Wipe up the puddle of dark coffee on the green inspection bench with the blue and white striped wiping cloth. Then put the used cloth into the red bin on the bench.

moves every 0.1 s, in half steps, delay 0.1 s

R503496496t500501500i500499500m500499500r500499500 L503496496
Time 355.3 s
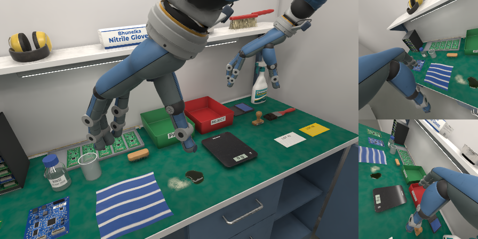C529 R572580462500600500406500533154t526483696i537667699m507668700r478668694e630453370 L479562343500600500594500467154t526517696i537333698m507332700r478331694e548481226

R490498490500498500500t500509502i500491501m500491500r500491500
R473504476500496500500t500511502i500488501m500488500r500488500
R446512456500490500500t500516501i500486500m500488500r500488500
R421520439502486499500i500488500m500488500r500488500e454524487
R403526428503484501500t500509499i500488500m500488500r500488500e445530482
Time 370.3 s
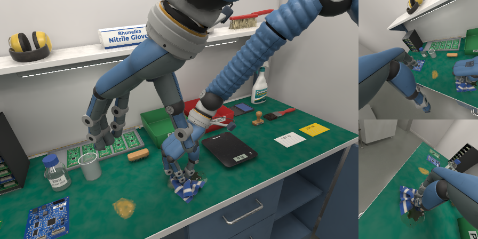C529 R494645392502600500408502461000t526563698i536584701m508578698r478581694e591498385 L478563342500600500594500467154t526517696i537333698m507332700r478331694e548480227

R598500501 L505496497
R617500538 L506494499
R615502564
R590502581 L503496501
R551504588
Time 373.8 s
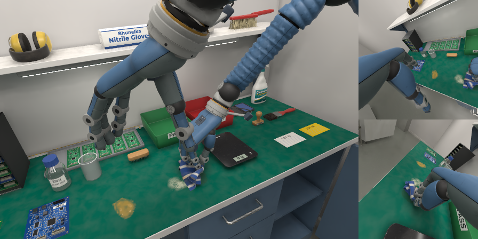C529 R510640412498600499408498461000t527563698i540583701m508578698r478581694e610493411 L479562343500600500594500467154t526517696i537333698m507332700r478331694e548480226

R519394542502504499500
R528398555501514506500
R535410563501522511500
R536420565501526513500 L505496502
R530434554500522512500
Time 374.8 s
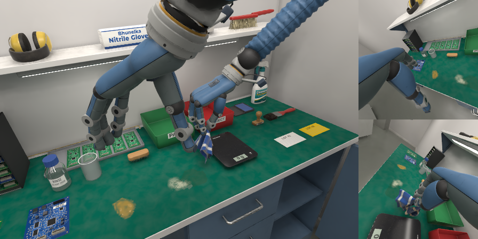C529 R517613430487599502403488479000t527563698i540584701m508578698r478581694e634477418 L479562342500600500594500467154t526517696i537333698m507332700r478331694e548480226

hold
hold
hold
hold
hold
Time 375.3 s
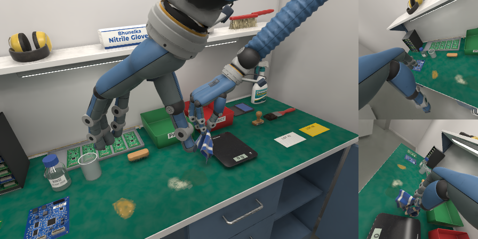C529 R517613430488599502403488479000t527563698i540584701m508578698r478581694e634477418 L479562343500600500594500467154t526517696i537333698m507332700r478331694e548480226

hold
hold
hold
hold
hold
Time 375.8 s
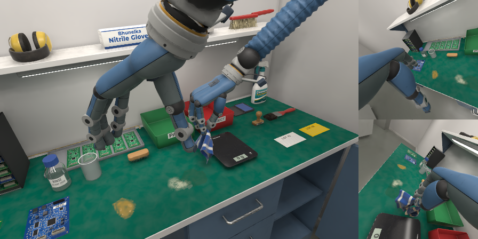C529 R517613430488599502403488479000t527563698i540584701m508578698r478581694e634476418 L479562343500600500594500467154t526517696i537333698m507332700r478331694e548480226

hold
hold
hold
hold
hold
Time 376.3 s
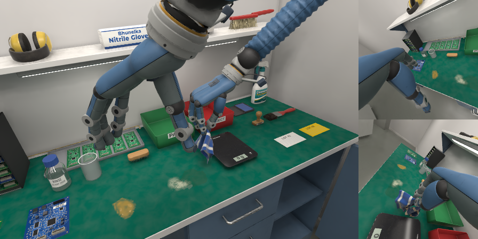C529 R517613430488599502403488479000t527563698i540584701m508578698r478581694e634476418 L479562343500600500594500467154t526517696i537333698m507332700r478331694e548480226

hold
hold
hold
hold
hold
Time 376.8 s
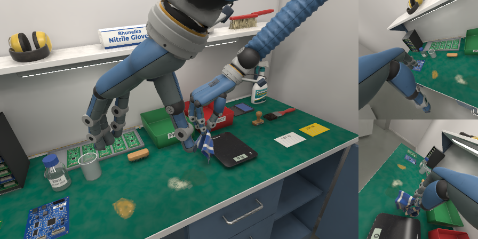C529 R517613430488599502403488479000t527563698i540584701m508578698r478581694e634476418 L479562343500600500594500467154t526517696i537333698m507332700r478331694e548480226

hold
hold
hold
hold
hold
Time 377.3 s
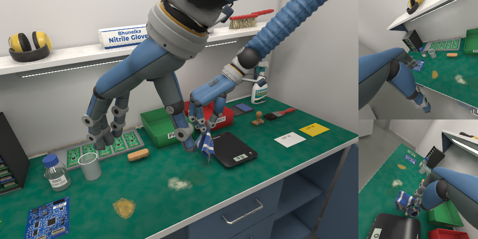C529 R517613430488599502403488479000t527563698i540584701m508578698r478581694e634477418 L479562343500600500594500467154t526517696i537333698m507332700r478331694e548480226

hold
hold
hold
hold
hold
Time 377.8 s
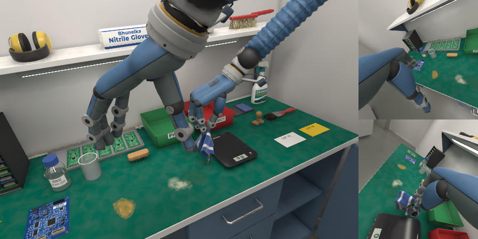C529 R517613430488599502403488479000t527563698i540584701m508578698r478581694e634477418 L479562343500600500594500467154t526517696i537333698m507332700r478331694e548480226

hold
hold
hold
hold
hold
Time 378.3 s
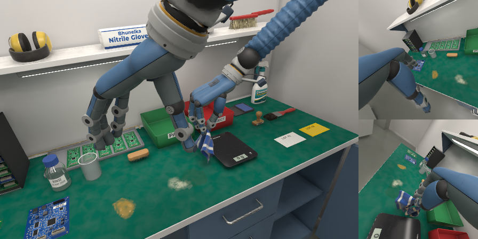C529 R517613430488599502403488479000t527563698i540584701m508578698r478581694e634477418 L479562343500600500594500467154t526517696i537333698m507332700r478331694e548480226

hold
R504496500
R513490516498508501500
R523480538498516501500
R538470566498528501500
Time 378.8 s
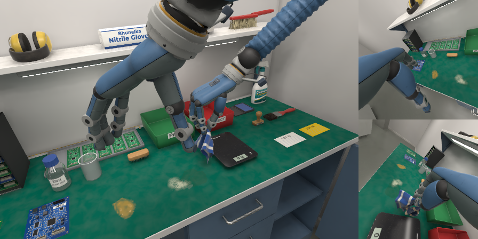C529 R518613431488599502402488482000t527563698i540584701m508578698r478581694e635476418 L479563343500600500594500467154t526517696i537333698m507332700r478331694e548480226

R549462585496534502500e527482499
R557458599496538502500e535482501
R556458602497540504500e542488509
R552460604498540508500e562506534
R546464605501540513500
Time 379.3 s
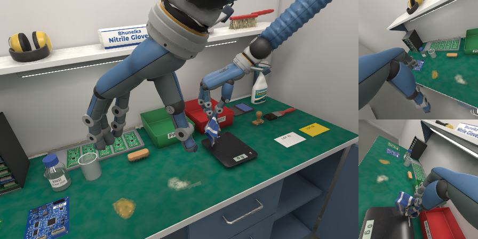C529 R530604453485599503402485511000t527563698i540584701m508578698r478581694e651472423 L479562343500600500594500467154t526517696i537333698m507332700r478331694e548480226

R538466607502540517500
R532472608503540519500
R520476610505540518500
R507478613508540518500
R492482614510540518500
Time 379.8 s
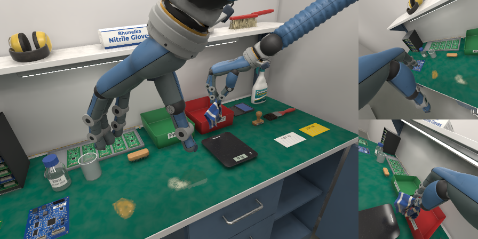C529 R535599475475596510411473536000t527563698i540584701m508578698r478581694e672484438 L479562343500600500594500467154t526517696i537333698m507332700r478331694e548481226

R483486614511540519500
R473490613513542520500
R466494612515542519500
R463508607513538516500 L503496496
R462528601511530512500
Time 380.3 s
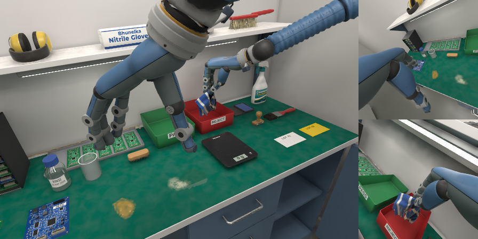C529 R529598503470591527431460561000t527563698i540584701m508578698r478581694e673505450 L479562343500600500594500467154t526517696i537333698m507332700r478331694e548481226

R470558578507518508500e419566515
R478586551504510503500e428572514
R489608526499504498500e433570512 L503496496
R494616510495500496500
R498612501494498494500
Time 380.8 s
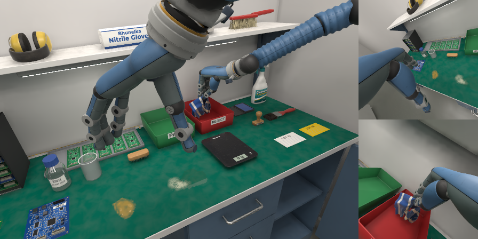C529 R524617516473592529437460567000t527563698i540584701m508578698r478581694e660516452 L479562343500600500594500467154t526517696i537333698m507332700r478331694e548480226

R498600496493498495500
R499580494495500496500
R499558494495500496500
R499534494
R500514496
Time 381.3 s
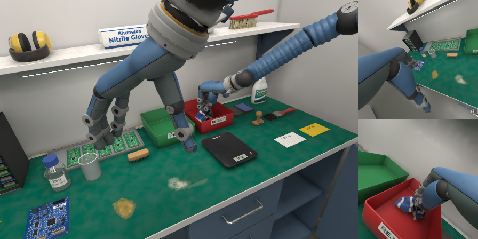C529 R524635516476594524435466568000t527563698i540584701m508578698r478581694e652522452 L479562343500600500594500467154t526517696i537333698m507332700r478331694e548480226

hold
hold
hold
hold
Rm500492496
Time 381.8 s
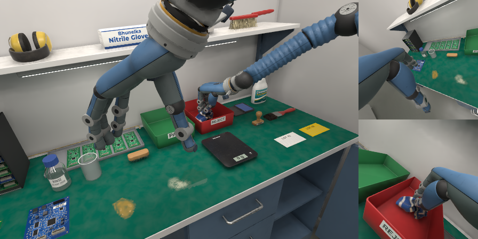C529 R524635516476594524435466568000t527563698i540584701m508578698r478581694e652522452 L479562343500600500594500467154t526517696i537333698m507332700r478331694e548480226

R503496496t502525489i496484493m500499498r499505500
Rt500502497i497504499m499514501r500510499
Rt499482500i498512498m500524502r500528502
Rt500477501i499521500m500519500r500521500
Rt500477502i500521500m500517501r500515500
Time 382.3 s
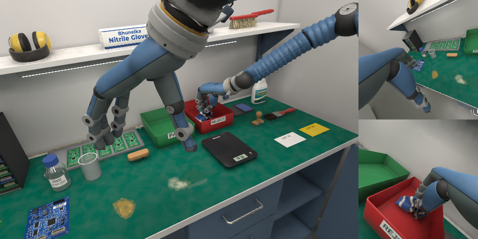C529 R524635516476594524435466568012t526556697i537591699m507596699r478600695e652523452 L479562343500600500594500467154t526517696i537333698m507332700r478331694e548480226

Rt500491500i500513500m500509500 L502498495
Rt500498500i500504499
Rt500501500
hold
R503492496t500498500i500503500m500503500r500503500
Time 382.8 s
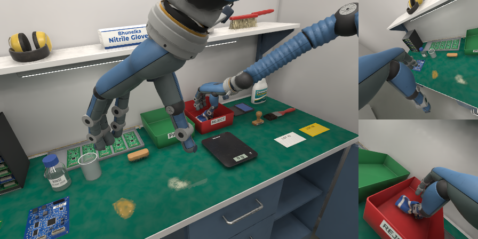C529 R524635516476594524435466568041t526541698i537608699m507608699r478608694e652523452 L479563342500600500594500467154t526517696i537333698m507332700r478331694e548480225

R505474493t500489500i500511500m500511500r500512500
R507448487t500489500i500511500m500511500e499480494
R513416477m500508500e510456490 L503496496
R518392467e517438486
R526386452e527428483
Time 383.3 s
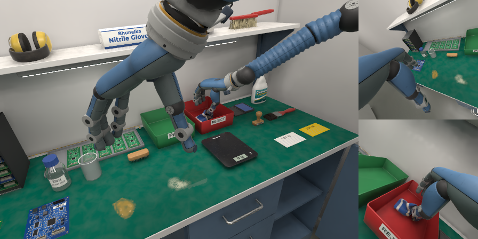C529 R525624513475594525435465568063t526531698i537619699m507620699r478620694e658516452 L479563343500600500594500467154t526517696i537333698m507332700r478331694e548480225

R535390435t500498500i500502500m500502500r500502500e533428482
R543412417t500490500i500510500m500510500r500510500e541438484
R550430404t500482500i500518500m500518500r500518500e545450487
R556452394t500476500i500523500m500523500r500521500e543462490
R559468388t500474500i500522500m500525500r500524499e539472492
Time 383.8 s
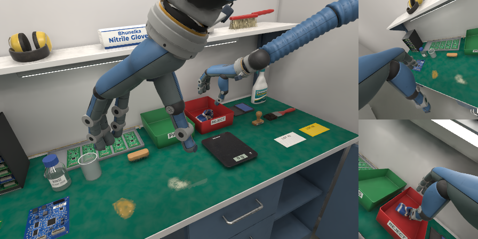C529 R533605496474593526436463568099t526513698i537638700m507638700r478638694e673505450 L479562342500600500594499467154t526517696i537333698m507332700r478331694e548481226

R553480398t501479501i500525500m500525500r500525499e527478492
R543486417t501484500m500522500r500523500e514482492
R528492448t500486498
R514496472i500506499r500506500
R506498490
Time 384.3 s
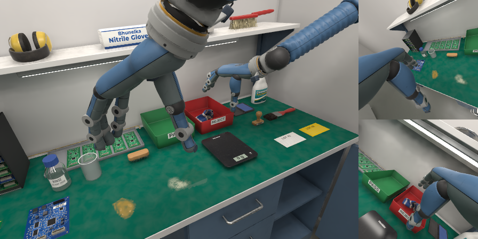C529 R541602480475593526436464568154t526484697i537664699m507667700r478668694e680503450 L479562342500600500594500467154t526517696i537333698m507332700r478331694e547481226

hold
hold
hold
hold
hold
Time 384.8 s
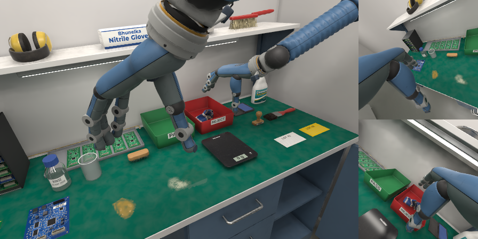C529 R541603480476594524435466568154t526483696i537667698m507668700r478668694e680502449 L479562343500600500594500467154t526517696i537333698m507332700r478331694e548481226

hold
R503494496
hold
hold
hold
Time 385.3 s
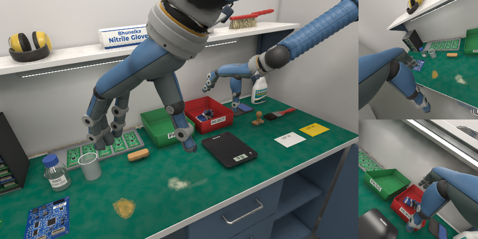C529 R541603480476594524435466568154t526483696i537667698m507668700r478668694e680502449 L479562343500600500594500467154t526517696i537333698m507332700r478331694e548481226

hold
hold
hold
hold
hold
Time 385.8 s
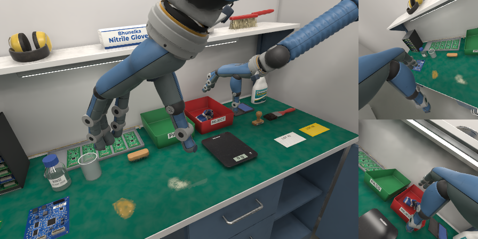C529 R541603479476594524435466568154t526483696i537667698m507668700r478668694e680502449 L479562343500600500594500467154t526517696i537333698m507332700r478331694e548481226

hold
hold
hold
hold
hold
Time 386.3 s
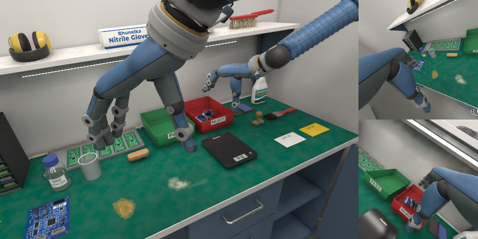C529 R541603479476594524435466568154t526483696i537667698m507668700r478668694e680502449 L479562343500600500594500467154t526517696i537333698m507332700r478331694e548480226

hold
hold
hold
hold
hold
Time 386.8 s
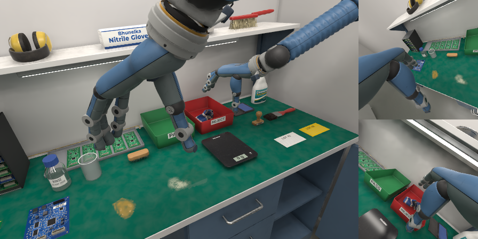C529 R541603479476594524435466568154t526483696i537667698m507668700r478668694e680502449 L479562343500600500594500467154t526517696i537333698m507332700r478331694e548480226

hold
hold
hold
hold
hold
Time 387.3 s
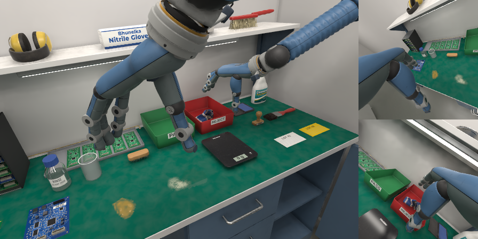C529 R541603479476594524435466568154t526483696i537667698m507668700r478668694e680502449 L479562343500600500594500467154t526517696i537333698m507332700r478331694e548481226

hold
hold
hold
hold
hold
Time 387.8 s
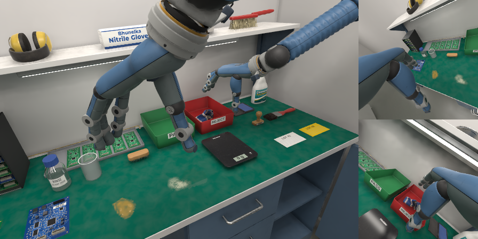C529 R541603479476594524435466568154t526483696i537667698m507668700r478668694e680502449 L479562343500600500594500467154t526517696i537333698m507332700r478331694e548480226

hold
hold
hold
hold
hold
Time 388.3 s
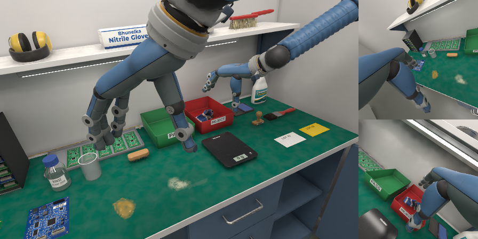C529 R541603479476594524435466568154t526483696i537667698m507668700r478668694e680502449 L479562343500600500594500467154t526517696i537333698m507332700r478331694e548481226

done
